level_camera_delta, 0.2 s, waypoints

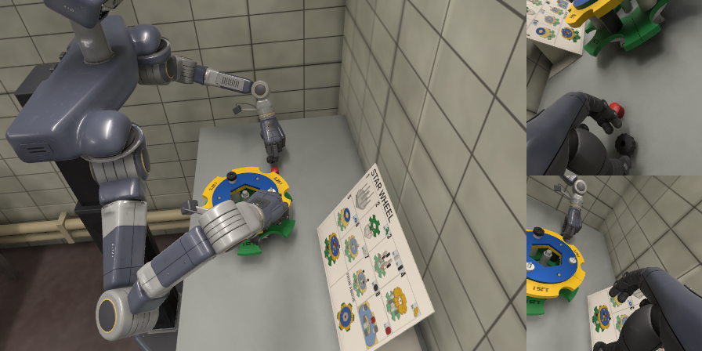R -45 660 533, 9 98 19, 42 -21 88, 63, tips 15 8 124, 24 85 125, 6 86 125, -10 40 66, -22 39 59. L -44 936 1087, 0 100 1, -29 -1 96, 38, tips 15 -20 125, 24 -73 125, 6 -73 125, -10 -40 66, -21 -39 60. Base. Camera 974, -5 69 72, 100 7 0

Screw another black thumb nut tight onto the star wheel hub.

R500500500500500500501t500500500i501501500m500500500l500500500 L500514500500500500491t500495500i500505500m500505500r500500501l501500500 B500500500
